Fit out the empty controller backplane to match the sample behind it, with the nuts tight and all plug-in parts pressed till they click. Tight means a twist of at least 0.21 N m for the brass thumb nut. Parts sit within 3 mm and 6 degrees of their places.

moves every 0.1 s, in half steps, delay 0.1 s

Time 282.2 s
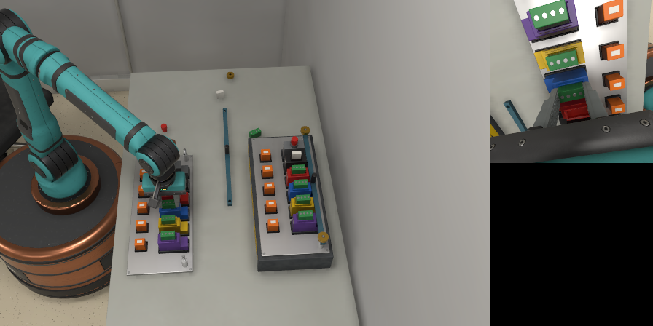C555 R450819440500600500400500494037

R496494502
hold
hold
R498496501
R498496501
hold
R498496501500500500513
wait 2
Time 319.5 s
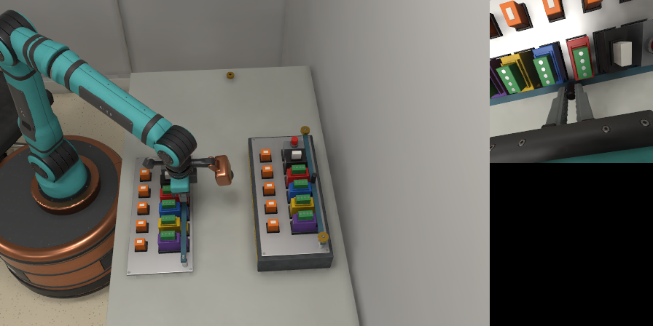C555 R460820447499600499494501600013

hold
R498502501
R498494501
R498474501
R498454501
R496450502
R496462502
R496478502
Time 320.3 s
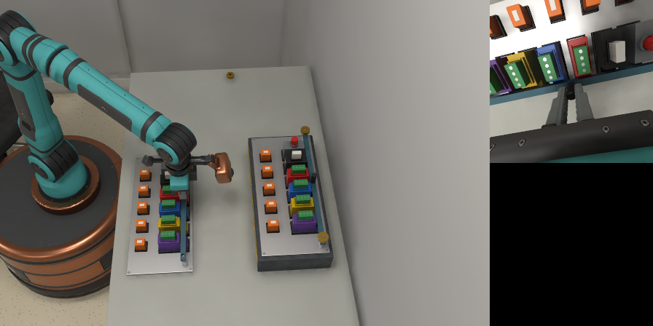C555 R460815447499600501494499600013

hold
hold
hold
R499500503
R500504504
R499508503
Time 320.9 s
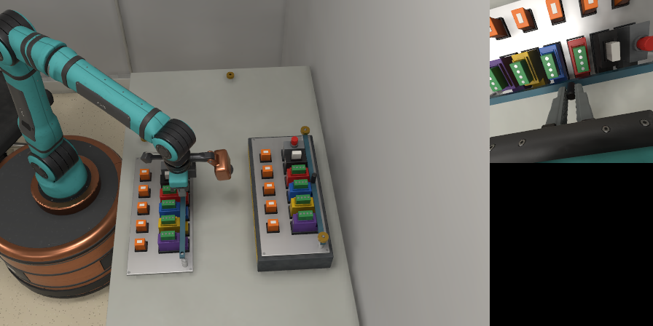C555 R460812447499600501494499600013

R499510503
R498510501
R498510501
R498514501
R498520501
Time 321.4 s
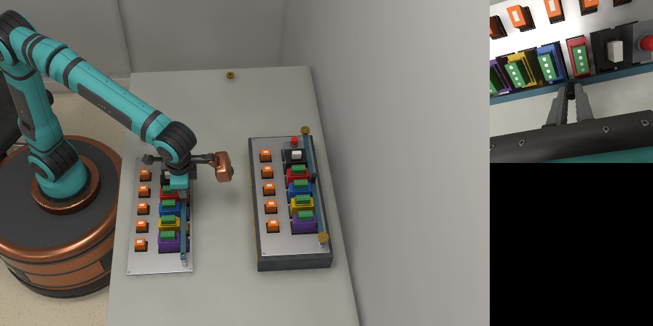C555 R461815447499600501494499600013

R496522502
R496522502
R496516502
R499510503
R499504503
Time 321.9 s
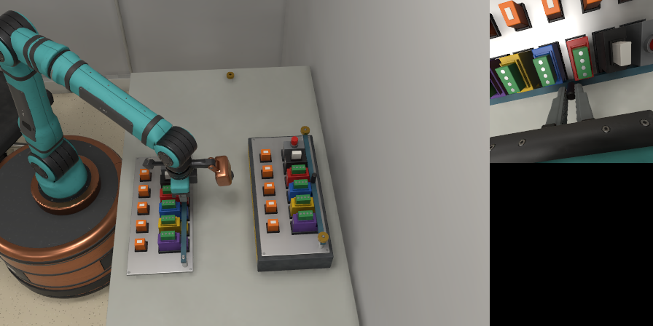C555 R460820447499600501494499600013

hold
R498498501
hold
hold
R498498501500498500535
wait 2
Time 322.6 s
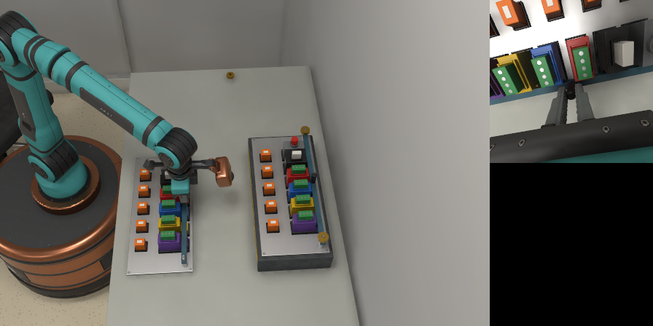C555 R461821447499600500493499600025

hold
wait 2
R497484504
R496460505
R486442521497498499500
R472434546497496499500
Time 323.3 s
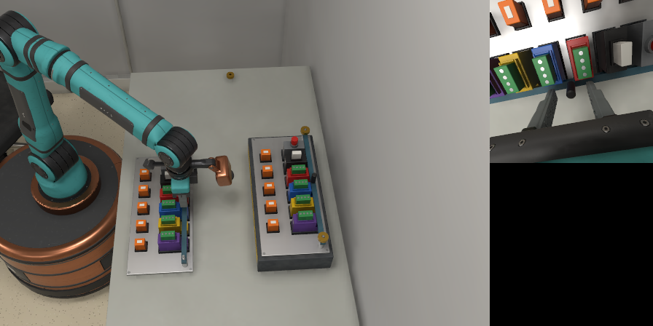C555 R461819447499600501493499600048

R456446576499492498500
R442466601500490500500
R435484614500488500500
R432494618500486500500
R430500619502486499500
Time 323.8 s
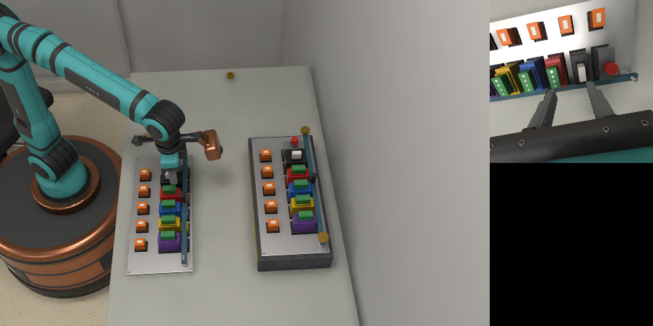C555 R452810462499600499488501599048

R431504620502486499500
R432518618502488499500
R435536614502488499500
R436552609502488499500
R438562608503488501500
